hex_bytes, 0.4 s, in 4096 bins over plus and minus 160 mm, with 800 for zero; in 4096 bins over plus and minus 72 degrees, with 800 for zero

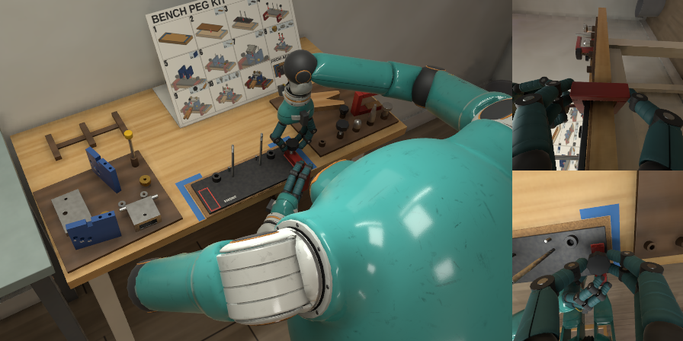R 115 871 849, 1 100 1, 89 -1 45, 26, tips 0 -23 145, 12 21 147, -12 21 147. L 146 940 796, 43 0 90, 0 100 0, 70, tips 0 47 145, 12 -41 147, -12 -40 147. Base. Camera 934, 2 75 66, 100 -3 0

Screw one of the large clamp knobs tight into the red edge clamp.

800800800800800800AC580078080880088A8088008898088008008008008008008EB800800800800800800800800800800800800
